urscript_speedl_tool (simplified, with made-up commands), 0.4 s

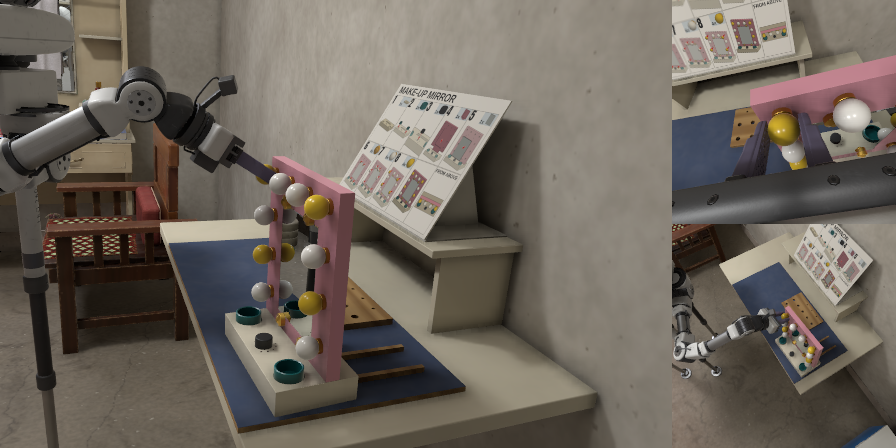R -104 194 917, 76 53 36, 43 0 -90, 32. Base. Camera 501, 2 28 96, 100 -7 0

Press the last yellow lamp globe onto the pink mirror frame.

speedl(in_tool([0.000, 0.000, 0.000, 0.00, 0.00, 0.00]), a=5)
rq_move(145)
set_base([0.000, 0.000, 0.000])
